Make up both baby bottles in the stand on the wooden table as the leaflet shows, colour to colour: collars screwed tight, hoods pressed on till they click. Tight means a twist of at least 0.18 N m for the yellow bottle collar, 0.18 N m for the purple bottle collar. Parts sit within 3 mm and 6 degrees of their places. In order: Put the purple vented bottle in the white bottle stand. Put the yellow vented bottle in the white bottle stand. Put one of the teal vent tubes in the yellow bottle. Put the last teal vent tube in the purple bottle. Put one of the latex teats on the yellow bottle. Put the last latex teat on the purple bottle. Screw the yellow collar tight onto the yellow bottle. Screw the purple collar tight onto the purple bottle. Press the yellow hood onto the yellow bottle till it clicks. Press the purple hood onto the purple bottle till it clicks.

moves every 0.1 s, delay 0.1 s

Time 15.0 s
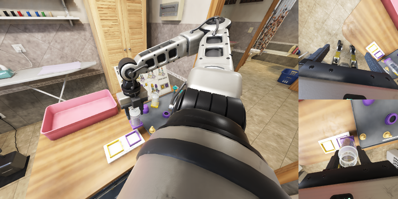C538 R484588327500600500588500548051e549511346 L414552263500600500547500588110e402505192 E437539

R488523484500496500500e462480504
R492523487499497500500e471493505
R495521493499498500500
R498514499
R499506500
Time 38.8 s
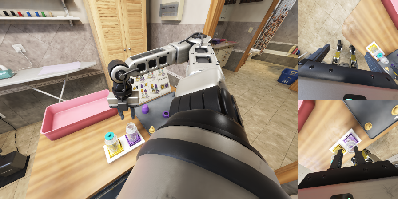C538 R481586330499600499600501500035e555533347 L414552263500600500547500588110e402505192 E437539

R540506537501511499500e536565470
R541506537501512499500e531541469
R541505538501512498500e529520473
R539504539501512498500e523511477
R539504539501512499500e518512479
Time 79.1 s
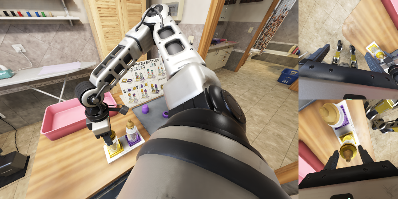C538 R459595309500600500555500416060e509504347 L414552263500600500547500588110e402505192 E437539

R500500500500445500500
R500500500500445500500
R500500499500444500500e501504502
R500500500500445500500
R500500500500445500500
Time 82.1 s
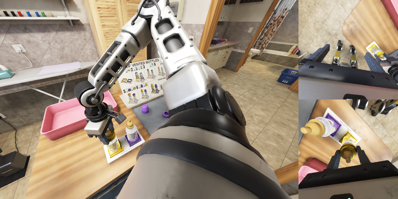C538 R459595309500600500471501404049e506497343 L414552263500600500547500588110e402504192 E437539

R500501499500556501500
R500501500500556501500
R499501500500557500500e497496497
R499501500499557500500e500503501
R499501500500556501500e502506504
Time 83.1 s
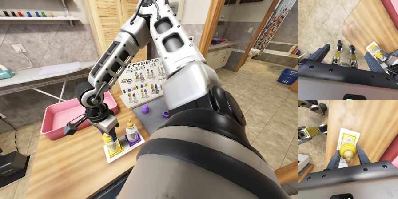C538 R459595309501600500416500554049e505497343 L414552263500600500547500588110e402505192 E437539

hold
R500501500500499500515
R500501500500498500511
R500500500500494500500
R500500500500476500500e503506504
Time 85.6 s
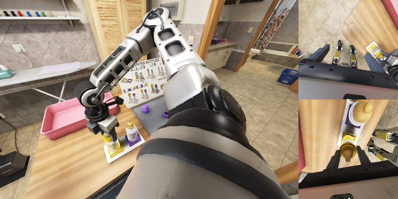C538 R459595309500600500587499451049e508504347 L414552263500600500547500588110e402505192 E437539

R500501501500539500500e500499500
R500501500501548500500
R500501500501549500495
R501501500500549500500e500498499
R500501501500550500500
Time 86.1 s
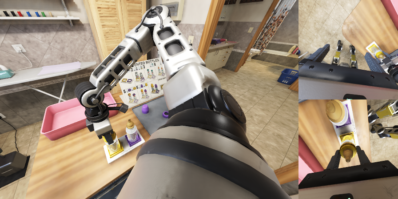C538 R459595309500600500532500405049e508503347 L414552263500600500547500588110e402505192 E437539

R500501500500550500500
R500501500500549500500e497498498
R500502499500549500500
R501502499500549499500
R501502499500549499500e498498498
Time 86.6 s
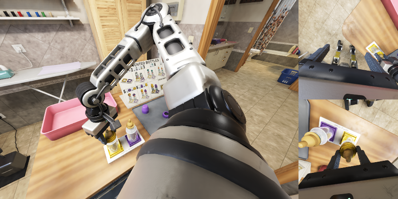C538 R459596309500600500445500417049e507501345 L414552263500600500547500588110e401505192 E437539

R501502499500548500500
R501502499499543500500
R500502499499537500500
R500502499499534499500
R499502499500533500500e497500499
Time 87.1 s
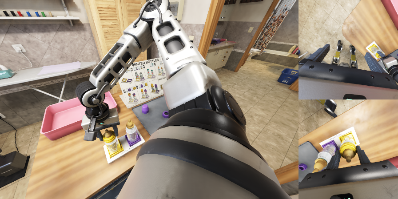C538 R459595309500600500402500478050e506499344 L414552263500600500547500588110e402505192 E437539

R499501500500522500495
hold
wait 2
R499501500500501500505
hold
hold
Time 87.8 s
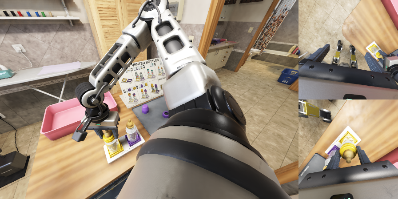C538 R459596309501600500400501503050e506499344 L414552263500600500547500588110e402505192 E437539

R500501500500514501500
R500500500500527501500
R500500500500532500500
R499500500500530500505
R499500500500521500500
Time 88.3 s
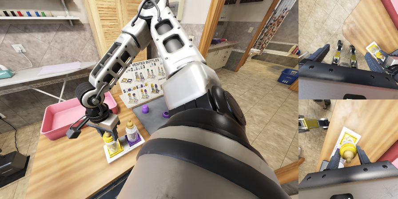C538 R459596309500600500409500541050e505498343 L414552263500600500547500588110e402505192 E437539

R499500500500509500505
hold
hold
hold
hold
R500500500500501501521
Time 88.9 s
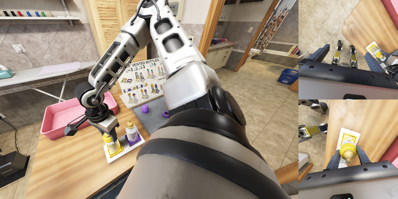C538 R459596309501600500412501548050e505497343 L414552263500600500547500588110e402505192 E437539

hold
R500500500500500500500
hold
hold
hold
R501486500
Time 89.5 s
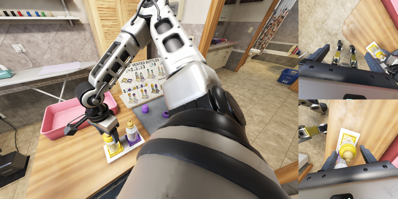C538 R459596309500600500412500548071e505497343 L414552263500600500547500588110e402505192 E437539

R500470500
R501456501500496500500e526489500
R504449503500491500500e532491501
R511451510500484500500e539497503
R520460518500477499500e545508507
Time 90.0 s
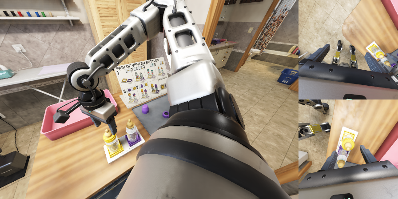C538 R460576310499600500408499540071e520493343 L414552263500600500547500588110e402505192 E437539

R530481527500470499500e551527513
R538500534500466499504
R542512536500463499500
R542516535500462500500
R538518531501461500497
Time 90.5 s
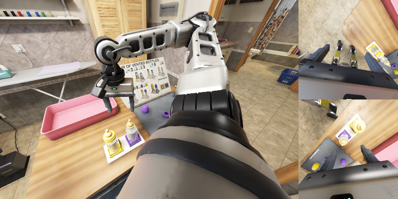C538 R478571325500600499402500482075e550520348 L414552263500600500547500588110e402505192 E437539

R536518529501460499500e531586487
R536518530501460499500e528571477
R538519531501460499500e533549471
R540519532501459499500e534527470
R541518533501459499500e534511470
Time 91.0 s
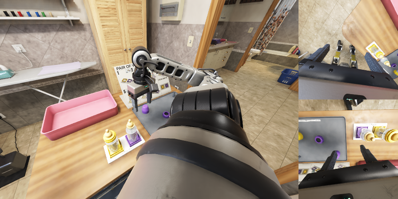C538 R498580341499600499439498421072e567553336 L414552263500600500547500588110e402505192 E437539

R541519533501459499500e531506470
R542522534502459499500e526508470
R542527533502459499500
R539533531501461499500
R534539527501464499504e512508479
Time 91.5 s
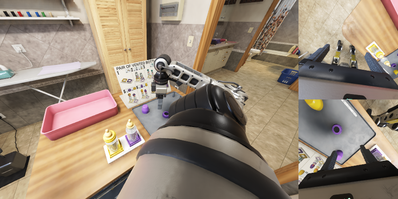C538 R519592357499600500509500400072e579558320 L414552263500600500547500588110e402505192 E437539

R528546520501468499500
R521548514501473500497e505511485
R512540507501481500500e500514489
R505529502500488499500e499510494
R502516500
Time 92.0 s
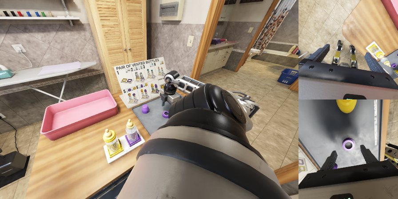C538 R530614365500600500554500416073e581563314 L414552263500600500547500588110e402505192 E437539

R501507500
hold
hold
R499507499
R498514498
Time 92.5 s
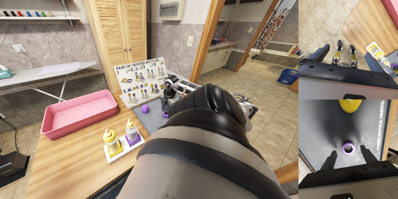C538 R531617365501600500556499417073e581564314 L414552263500600500547500588110e402505192 E437539

R499517498
R500515499
R500509500
R500503500
hold
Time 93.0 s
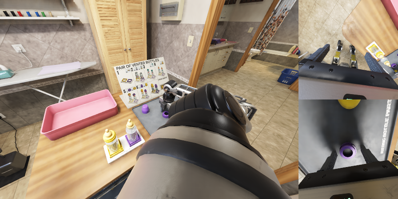C538 R530624364501600499556499417073e581565313 L414552263500600500547500588110e402505192 E437539

hold
R500500500500500501464
hold
hold
hold
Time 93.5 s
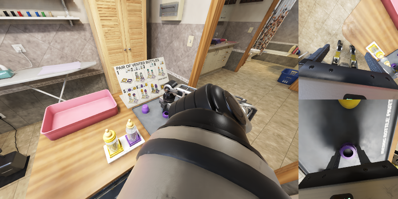C538 R530624364500600500556500417050e581565313 L414552263500600500547500588110e402505192 E437539

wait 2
R500488500500499500500
R499474499500496500500
R493461495500485499500
R488454492500472499500
R481454488500462500500
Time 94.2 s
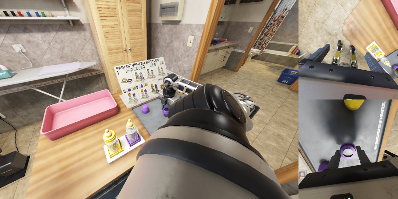C538 R527609362500600500573500431050e582560315 L414552263500600500547500588110e402505192 E437539

R476459484500457500500
R472467480500455500500
R469474478499455500500
R468479476499455500500
R468482475500455500500
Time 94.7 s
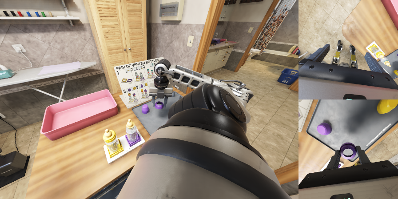C538 R512592352500600500600500507050e577553326 L414552263500600500547500588110e402505192 E437539

R468484475500455500500
R468484475499455500500
R467484474499455500500
R467484472500456500500
R467483470500456500500
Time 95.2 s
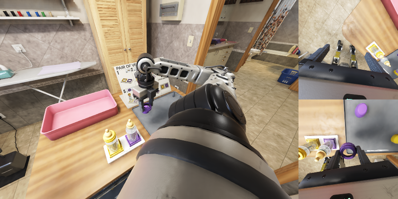C538 R496584340501600500568499574050e568545337 L414552263500600500547500588110e402505192 E437539

R468482468499456500500
R470484467499461501500
R474488468499468501500
R482499477499478501500
R490510488499487500500
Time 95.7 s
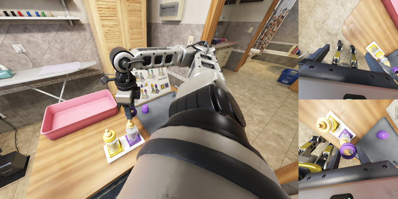C538 R480577323500600500501500600050e547524350 L414552263500600500547500588110e402505192 E437539

R497511496
R499506499500499501500
hold
hold
hold
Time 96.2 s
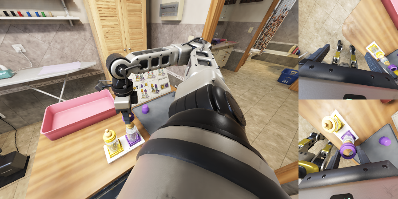C538 R479580322500600500496500600050e545524350 L414552263500600500547500588110e402505192 E437539

R501512500500500500505
R502524500e501501500
R502527500e499500500
R501523501e498498500
R501520500
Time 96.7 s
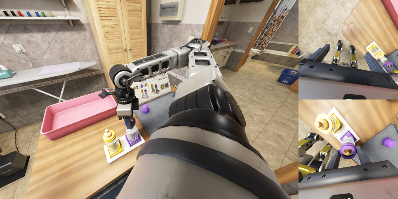C538 R480590322500600500496500600050e545524350 L414552263500600500547500588110e402505192 E437539

R500516500
R501510500
hold
hold
hold
R500504500500522499500
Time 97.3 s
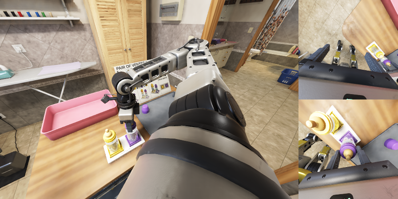C538 R480594322500600500496500600050e545524351 L414552263500600500547500588110e402505192 E437539

R500504500500544499500
R500504499499553500500
R500504499500554500500
R500504499500555500500
R500503499499555500500
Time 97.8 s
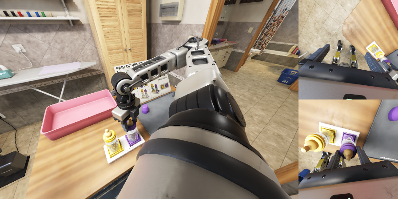C538 R480594321500600501569499573050e543522351 L414552263500600500547500588110e401505192 E437539

R500504499499554500500e499503500
R500504500500554500500e500503501
R500503500500554500500e501502501
R499503500499554500500
R499503500500555500500
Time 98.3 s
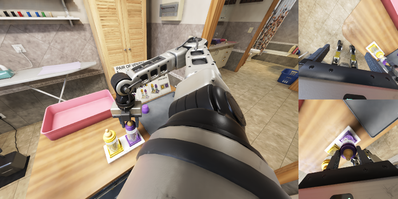C538 R480594321500600500598500483050e543523351 L414552263500600500547500588110e401505192 E437539

R499503500500555500500
R500503501500554501500
R500502501500554501500e501504499
R500502501500554500500
R500502501500554500500
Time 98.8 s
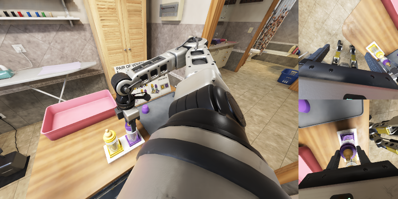C538 R479594321500600500539500408050e543523351 L414552263500600500547500588110e401505192 E437539

R500502501500555500500
R500502501500555500500
R500503501500554500500
R500503501500554500500
R500503501500554500500
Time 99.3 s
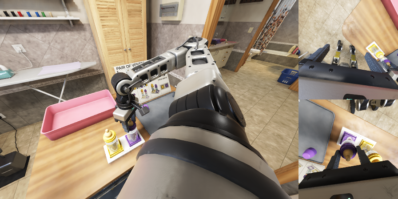C538 R479594322500600500445500416050e543522351 L414552263500600500547500588110e402505192 E437539

R500502501500554500500
R500502501500555500500
R501502501500555500500
R501502500500554500500
R501502500500554500500e500502500
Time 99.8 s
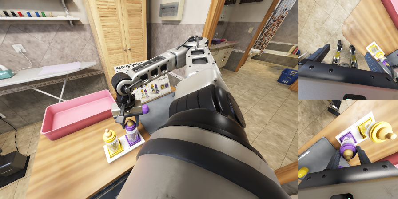C538 R480594322500600500400500500050e544522350 L414552263500600500547500588110e402505192 E437539

R500502500500554499500
R500502500500551500500
R500502500500533500500
hold
hold
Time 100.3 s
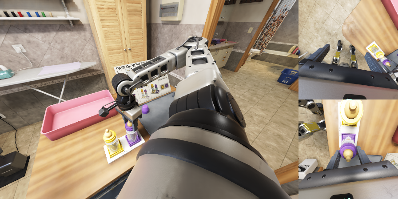C538 R480595322500600500429500570050e543522351 L414553263500600500547500588110e401505192 E437539

hold
R500501500500500500515
R500501500500495500510
R500501500500476500500e500503500
R500500499500456500500
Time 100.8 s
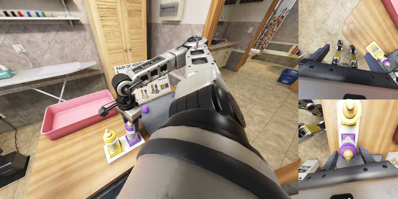C538 R480595322500600500424500565060e543523350 L414553263500600500547500588110e402505192 E437539

R500499499500446500500
R500499500500444500500
R500500500500444500500
R500500500500445500500e501501500
R500500500500445500500
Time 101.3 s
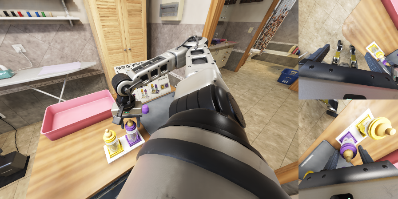C538 R480595321500600500404500472060e543522350 L414552263500600500547500588110e402505192 E437539

R500500500500444500500
R500500500500444500500
R500500500500444500500e500501500
R500500500500444500500
R500500500500444500500
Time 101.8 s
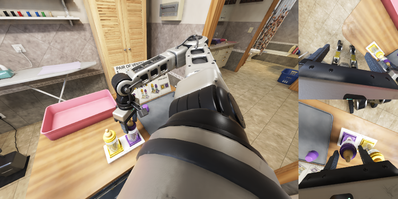C538 R480595321500600500474500403060e543522350 L414552263500600500547500588110e402505192 E437539

R499500500500445500500
R499500500500445500500e498501500
R500500500500444500500
R500500501500444500500
R500499501500444500500
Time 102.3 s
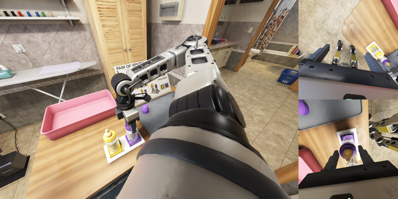C538 R480595321500600500569500428060e543521350 L414552263500600500547500588110e402505192 E437539

R500499500500444500500
R500500500500444500500e501502500
R501500500500445500500
R501500500500445499500
R500499500500444500500
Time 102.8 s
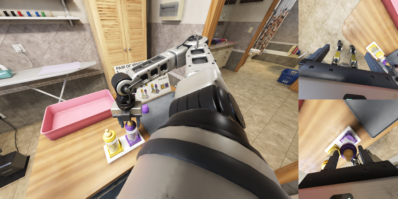C538 R480594322500600500598500522060e543521350 L414552263500600500547500588110e402505192 E437539

R500500500500444500500e500501500
R500500500500448500495
R500500500500466500500
R499500500500486500495
hold
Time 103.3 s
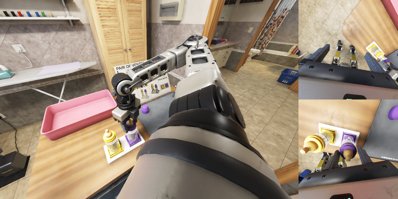C538 R480594321500600500551500586050e543521350 L414552263500600500547500588110e402505192 E437539

R500500500500504500495
R501500500500523500500
R501501500500544500495
R500501499500554500500e499502500
R500500499500556500500
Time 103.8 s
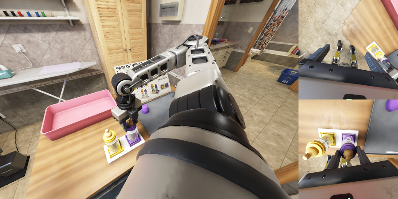C538 R480594322500600500575500566049e543521350 L414552263500600500547500588110e402505192 E437539

R500501499499556500500
R500501500499556500500
R500501500500556500500
R500501500500556500500e499502500
R500501500500556500500
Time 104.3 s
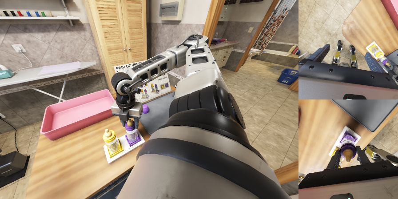C538 R480594321500600500592500460049e543521350 L414552263500600500547500588110e402504192 E437539

R500501500500556500500
R500501500500556500500
R500501500500557500500e499502500
R500501500500557500500
R500501500500556500500
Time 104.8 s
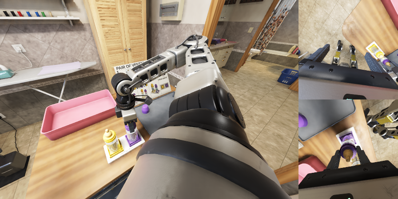C538 R480594322500600500512500401049e543522350 L414552263500600500547500588110e402505192 E437539

R500501500500556500500
R500501500500556500500
R500501500500556500500e499503500
R500501499500556500500
R500501499500556500500
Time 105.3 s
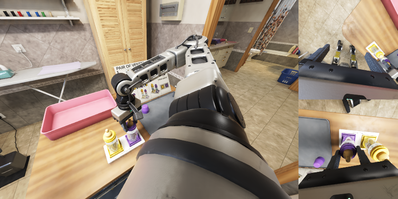C538 R480594322500600500421500439049e543522351 L414552263500600500547500588110e402505192 E437539

R500501499500556500500
R500501500499556500500
R500501500499557500500
R500501500500557500500e502503501
R500501500500552500500
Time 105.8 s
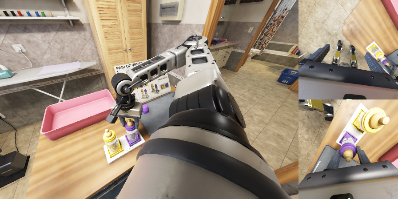C538 R480595322500600500407500538049e543522351 L414552263500600500547500588110e402504192 E437539

R500501500500533500500
hold
R500501499500502500500
hold
hold
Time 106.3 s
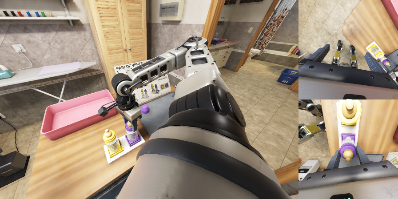C538 R480595322500600500429500571049e543522351 L414552263500600500547500588110e402505192 E437539

R500501500500498500514
R500501500500494500511
R500501500500476500500
R500500500500457500500
R500499500500448500500
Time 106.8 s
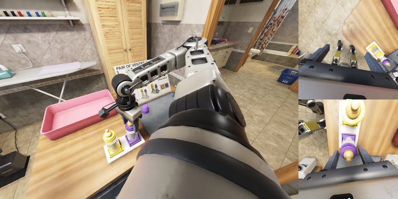C538 R480595321500600500415500552060e543522351 L414552263500600500547500588110e402505192 E437539

R500499500500446500500e501502500
R500500500500446500500
R500500500500446500500
R500500500500446500500
R500500500500446500500
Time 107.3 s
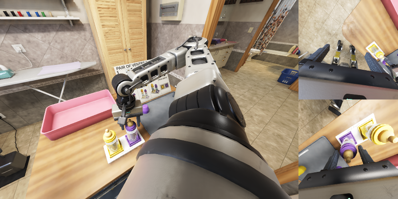C538 R480595321500600500410500457060e543522350 L414552263500600500547500588110e402505192 E437539

R500500500500446500500e500501500
R500500500500446500500
R500500500500446500500
R500500500500446500500
R500500500500446500500e500501500
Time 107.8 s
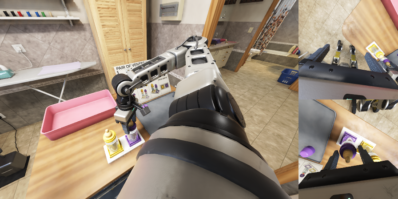C538 R480595321500600500487500401060e543521350 L414552263500600500547500588110e402505192 E437539

R500500500500446500500
R500500500500446500500
R500500500500450500495
R500500500500467500500
R500500500500486500495
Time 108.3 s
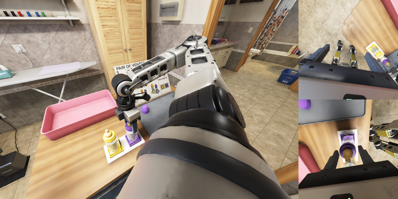C538 R480595321500600500573500431055e543521350 L414552263500600500547500588110e402505192 E437539

hold
R500500500500503500495
R500500500500521500500e500504500
R500500500500539500495
R500500500500548500500
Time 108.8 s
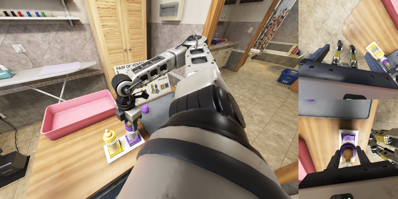C538 R480595321500600500562500422049e543522351 L414552263500600500547500588110e402505192 E437539

R501500500500550500500
R501500500500550500500
R501500500500549500500
R500500500500549500500
R500500500500550499500e499502501
